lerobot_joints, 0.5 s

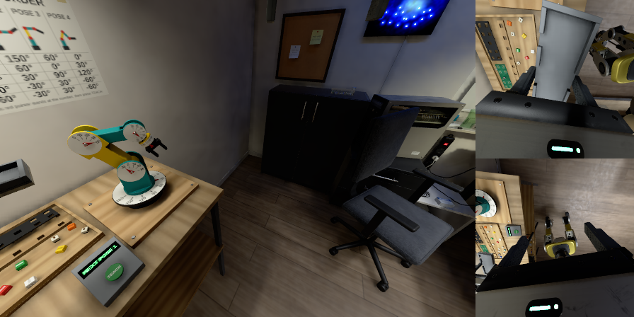R joints 156 -5 -140 47 -12 111 -146, 402 -39 536, 0 0 -100, 0 -100 0, 110. L joints 54 136 -32 125 128 -98 -23, 179 430 336, 0 0 -100, -47 -88 0, 71. Torso joints 464. Base. Head 10 35. Camera 127 16 495, 81 14 -57, 18 -98 0
{"right_j1.pos": 156.3, "right_j2.pos": -5.1, "right_j3.pos": -140.2, "right_j4.pos": 46.7, "right_j5.pos": -12.1, "right_j6.pos": 111.2, "right_j7.pos": -145.7, "right_grip.pos": 100, "left_j1.pos": 53.6, "left_j2.pos": 135.6, "left_j3.pos": -32.1, "left_j4.pos": 124.8, "left_j5.pos": 128.0, "left_j6.pos": -97.8, "left_j7.pos": -23.1, "left_grip.pos": 64, "t1.pos": 464.1, "forward.pos": 0.0, "left.pos": 0.0, "turn_left.pos": 0.0, "pan.pos": 10.1, "tilt.pos": 34.6}

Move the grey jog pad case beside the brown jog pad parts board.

{"right_j1.pos": 156.5, "right_j2.pos": -4.8, "right_j3.pos": -140.1, "right_j4.pos": 47.3, "right_j5.pos": -12.1, "right_j6.pos": 110.9, "right_j7.pos": -145.6, "right_grip.pos": 100, "left_j1.pos": 53.5, "left_j2.pos": 135.8, "left_j3.pos": -31.6, "left_j4.pos": 124.6, "left_j5.pos": 128.3, "left_j6.pos": -98.1, "left_j7.pos": -23.0, "left_grip.pos": 55, "t1.pos": 464.3, "forward.pos": 45.1, "left.pos": 6.1, "turn_left.pos": 14.4, "pan.pos": 10.1, "tilt.pos": 34.6}
